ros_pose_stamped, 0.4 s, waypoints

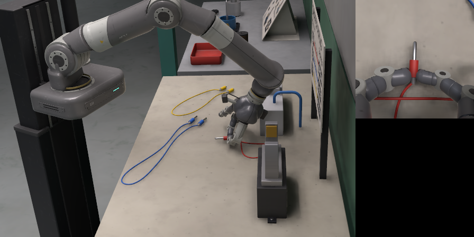R 515 249 17, -49 -15 -86, -50 85 14, 6, tips 0 -17 158, 30 116 164, 0 12 160, -30 117 164. Base. Camera 1384 -1234 962, -53 72 -45, 83 55 -8
pose: {position: {x: 0.5148, y: 0.2485, z: 0.0167}, orientation: {x: 0.270, y: -0.925, z: 0.002, w: 0.266}}
gripper: {position: 0.0062}
thumb: {thumb_x: 0.0000, thumb_y: -0.0173, thumb_z: 0.1584}
index: {index_x: 0.0303, index_y: 0.1162, index_z: 0.1643}
middle: {middle_x: 0.0000, middle_y: 0.0121, middle_z: 0.1605}
ring: {ring_x: -0.0303, ring_y: 0.1168, ring_z: 0.1639}
base: {forward: 0.0000, left: 0.0000, turn_left: 0.000}

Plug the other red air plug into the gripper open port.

pose: {position: {x: 0.5146, y: 0.2484, z: 0.0452}, orientation: {x: 0.270, y: -0.925, z: 0.002, w: 0.266}}
gripper: {position: 0.0000}
thumb: {thumb_x: 0.0000, thumb_y: -0.0109, thumb_z: 0.1549}
index: {index_x: 0.0303, index_y: 0.1129, index_z: 0.1661}
middle: {middle_x: 0.0000, middle_y: 0.0016, middle_z: 0.1545}
ring: {ring_x: -0.0303, ring_y: 0.1074, ring_z: 0.1696}
base: {forward: 0.0001, left: 0.0000, turn_left: 0.000}
